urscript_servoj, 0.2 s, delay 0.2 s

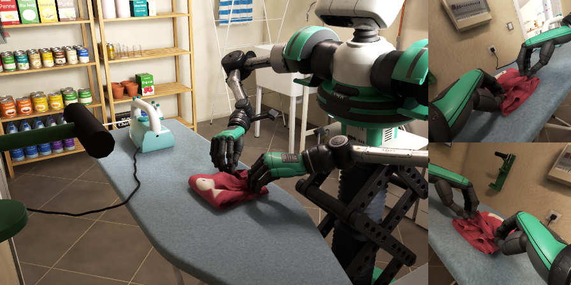R joints 68 69 -88 134 -4 -30 91, 453 -64 910, 34 45 -83, 79 35 51, 0, tips 16 44 122, 22 57 125, 5 55 124, -12 51 122, -28 53 109. L joints 73 67 -94 135 -4 -33 93, 442 45 912, 32 -46 -83, -79 35 -50, 0, tips 16 -46 122, 21 -59 125, 4 -54 124, -12 -52 121, -28 -54 109. Torso joints 237. Base. Camera 963 750 1388, -45 -80 -38, -87 50 -2
servoj([1.1816, 1.2073, -1.5362, 2.3327, -0.0647, -0.5188, 1.5845]) # right
rq_move(255) # right
set_thumb([0.016, 0.044, 0.122]) # right
set_index([0.022, 0.057, 0.125]) # right
set_middle([0.005, 0.055, 0.124]) # right
set_ring([-0.012, 0.051, 0.122]) # right
set_little([-0.028, 0.053, 0.109]) # right
servoj([1.2719, 1.1616, -1.6340, 2.3564, -0.0751, -0.5827, 1.6318]) # left
rq_move(255) # left
set_thumb([0.016, -0.046, 0.122]) # left
set_index([0.021, -0.059, 0.125]) # left
set_middle([0.004, -0.054, 0.124]) # left
set_ring([-0.012, -0.052, 0.121]) # left
set_little([-0.028, -0.054, 0.109]) # left
set_torso([0.237])
set_base([0.000, 0.000, 0.0000])

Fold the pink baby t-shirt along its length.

servoj([1.1812, 1.2043, -1.5397, 2.3348, -0.0637, -0.5278, 1.5755]) # right
set_thumb([0.017, 0.057, 0.116]) # right
set_index([0.021, 0.045, 0.121]) # right
set_middle([0.005, 0.051, 0.123]) # right
servoj([1.2787, 1.1620, -1.6423, 2.3588, -0.0604, -0.5810, 1.6138]) # left
set_thumb([0.017, -0.057, 0.117]) # left
set_index([0.020, -0.048, 0.121]) # left
set_middle([0.004, -0.053, 0.123]) # left
set_ring([-0.012, -0.052, 0.122]) # left
